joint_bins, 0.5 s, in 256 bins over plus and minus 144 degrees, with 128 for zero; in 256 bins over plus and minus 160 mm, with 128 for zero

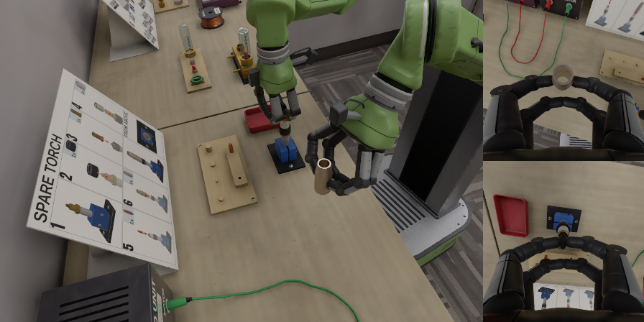R joints -20 10 73 25 127 138 63, 554 -24 146, 0 0 -100, 10 100 0, 5, tips 19 -11 130, 18 10 131, -18 5 128, -18 -6 129. L joints 0 -22 78 67 145 108 -124, 596 205 195, 56 1 -83, 2 -100 -1, 20, tips 18 17 131, 18 -20 131, -18 -5 131, -18 5 131. Torso joints 752. Base. Camera 828 455 640, -22 -62 -75, -88 46 -12

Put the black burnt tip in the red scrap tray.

126 127 133 121 131 124 80 0 128 128 128 128 128 128 128 128 128 128 128 128 128 128 128 128 128 129 128 11 128 128 128 128 128 128 128 128 128 128 128 128 125 128 128 128
